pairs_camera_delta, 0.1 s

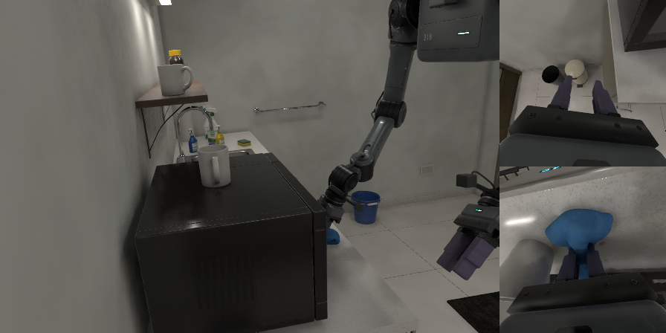R 227 222 1149, -33 89 32, 17 39 -90, 20. L 372 181 628, -61 79 -2, -1 2 100, 40. Base. Camera 1509, -8 -95 -30

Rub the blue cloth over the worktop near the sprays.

R: position x=+4 y=+3 z=+0 rotation rx=+0.1 ry=+0.0 rz=-0.4 grip=-8 | L: position x=+1 y=+0 z=+0 | base forward=+0 left=+0 turn_left=+0.0
